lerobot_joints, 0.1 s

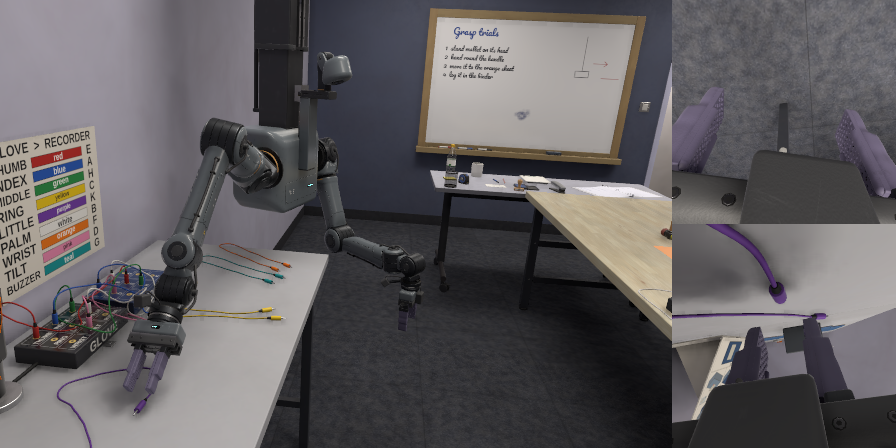R joints 143 54 121 88 6 -25 6, 236 -910 849, 25 -78 -57, 95 30 0, 32. L joints 16 -6 -24 80 7 -97 19, 489 49 614, 0 0 -100, 0 -100 0, 94. Torso joints 285. Base. Camera 896 -1538 1436, -38 88 -29, 91 41 5
{"right_j1.pos": 143.3, "right_j2.pos": 53.8, "right_j3.pos": 121.2, "right_j4.pos": 88.4, "right_j5.pos": 6.2, "right_j6.pos": -25.0, "right_j7.pos": 6.1, "right_grip.pos": 34, "left_j1.pos": 15.7, "left_j2.pos": -6.5, "left_j3.pos": -24.5, "left_j4.pos": 79.7, "left_j5.pos": 6.5, "left_j6.pos": -96.7, "left_j7.pos": 18.8, "left_grip.pos": 100, "t1.pos": 284.7, "forward.pos": 0.0, "left.pos": 0.0, "turn_left.pos": 0.0}

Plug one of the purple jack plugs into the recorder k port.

{"right_j1.pos": 142.0, "right_j2.pos": 55.2, "right_j3.pos": 123.3, "right_j4.pos": 87.7, "right_j5.pos": 4.9, "right_j6.pos": -25.9, "right_j7.pos": 6.0, "right_grip.pos": 27, "left_j1.pos": 15.7, "left_j2.pos": -6.5, "left_j3.pos": -24.4, "left_j4.pos": 79.7, "left_j5.pos": 6.5, "left_j6.pos": -96.7, "left_j7.pos": 18.7, "left_grip.pos": 100, "t1.pos": 284.6, "forward.pos": 0.1, "left.pos": 0.0, "turn_left.pos": 0.0}
